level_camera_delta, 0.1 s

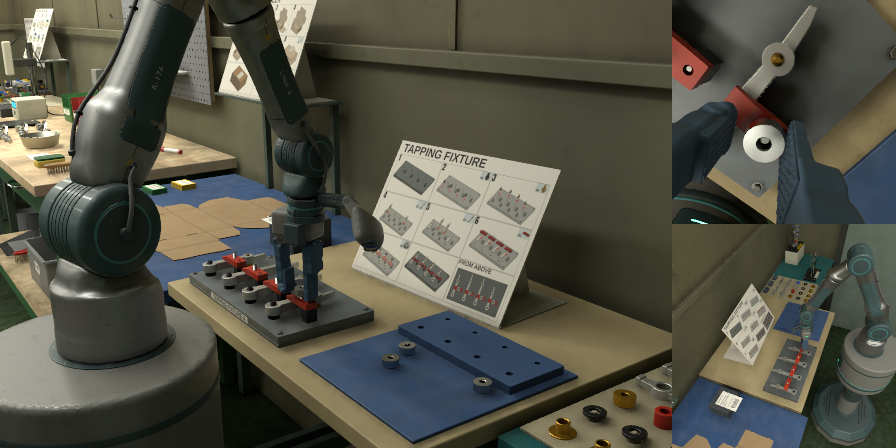R -61 494 1270, -1 100 0, 84 1 -54, 35. Base. Camera 560, -1 28 96, 100 3 0

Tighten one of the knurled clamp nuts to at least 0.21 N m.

R505498505500450500500 B500500500
